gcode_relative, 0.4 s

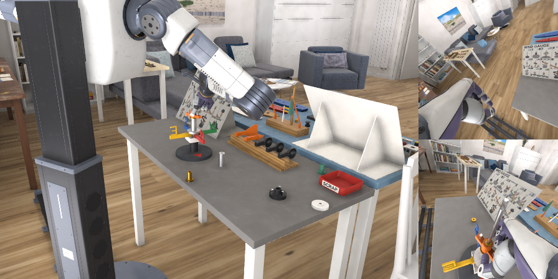R 438 -105 180, -11 40 -91, 96 28 1, 24, tips 17 20 106, 17 74 107, 7 43 70, -10 41 61, -22 40 56. L 419 402 513, 5 -13 -99, -94 -35 0, 0, tips 15 -38 125, 16 -56 126, 6 -44 74, -10 -40 66, -22 -39 59. Base. Camera -752 -812 598, 82 44 -36, 47 -88 0

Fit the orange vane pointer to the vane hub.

T1 G91 G1 X8.4 Y-28.9 Z24.4 A0.0 B0.0 C0.0 S23.4
T1 M100 (thumb) -0.7 1.1 0.1
T1 M100 (middle) 0.0 0.2 1.2
T1 M100 (ring) 0.1 -0.2 2.5
T1 M100 (little) 0.8 -0.1 1.2
T2 G91 G1 X0.0 Y0.0 Z0.0 A0.0 B0.0 C0.0 S0.4
